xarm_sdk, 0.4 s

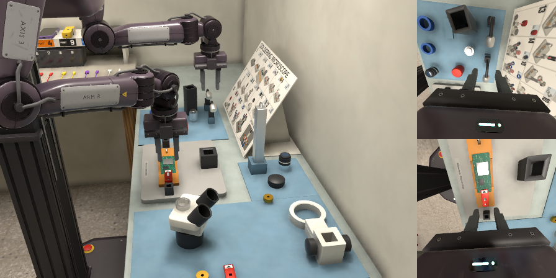R 265 -75 105, 0 0 -100, 100 0 0, 34. L 431 306 149, 0 0 -100, 100 1 0, 40. Base. Camera 269 -968 655, 10 86 -49, 99 -12 -1
right.set_servo_cartesian([264.9, -75.0, 104.6, 179.8, 0.0, 90.1])
right.set_gripper_position(260)
left.set_servo_cartesian([430.9, 305.6, 148.6, 179.9, -0.1, 90.6])
left.set_gripper_position(311)
base.move(0.0, 0.0, 0.0)

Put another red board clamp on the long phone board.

right.set_servo_cartesian([283.7, -148.0, 147.1, 179.9, 0.1, 90.1])
left.set_servo_cartesian([430.9, 305.1, 148.8, 179.9, -0.1, 90.6])
base.move(-0.1, 0.1, 0.0)
